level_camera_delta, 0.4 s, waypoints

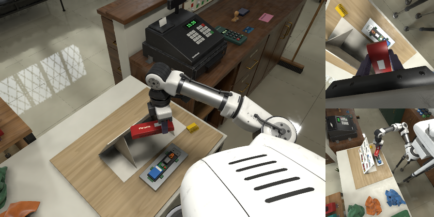R -1 689 522, 6 100 -6, 23 -7 -97, 45. Base. Camera 1004, 0 75 66, 100 0 0

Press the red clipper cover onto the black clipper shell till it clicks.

R518620509496448502490
